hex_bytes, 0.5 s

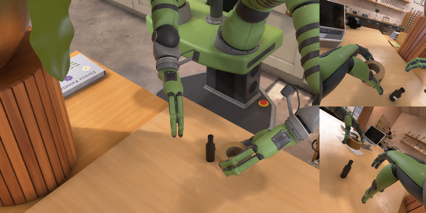R -6 847 913, 1 92 -40, 2 -40 -92, 100, tips 15 -15 145, 23 100 144, 6 100 144. L 135 819 764, -63 70 33, 55 10 83, 87, tips 15 11 145, 23 -91 144, 6 -92 144. Camera 946, -4 65 76, 100 6 0

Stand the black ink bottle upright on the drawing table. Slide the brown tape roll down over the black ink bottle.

4F55E66958008008001117FD7EE7FB800800800800800800B13A6EAA380982281D647800800800800800800800800800
